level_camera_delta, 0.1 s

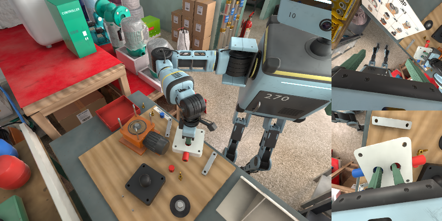R 80 647 419, 1 100 1, -25 1 -97, 28. L 414 293 242, 0 100 0, -96 0 28, 110. Base. Camera 772, -3 74 67, 100 3 0

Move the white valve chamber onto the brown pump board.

R501548499500495500472 L500500500 B500500500
